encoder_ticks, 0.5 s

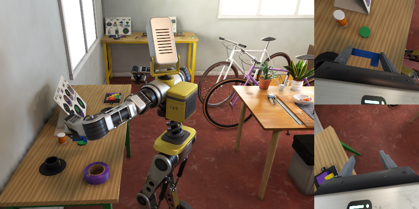R joints 62 51 -63 73 -144 90 93, 545 -492 114, 16 -57 -80, -96 -27 0, 72. L joints 36 95 -55 118 -72 40 -38, 388 330 135, 38 -45 -81, -76 -65 0, 80. Torso joints 448. Base. Camera -620 1141 951, 47 -76 -45, -85 -53 0
2751,2629,1330,2875,408,3073,3101,72,2455,3132,1426,3387,1226,2506,1611,80,448,0,0,2048

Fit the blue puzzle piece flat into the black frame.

2750,2630,1330,2877,408,3074,3102,72,2455,3133,1425,3388,1226,2504,1611,71,448,0,0,1861
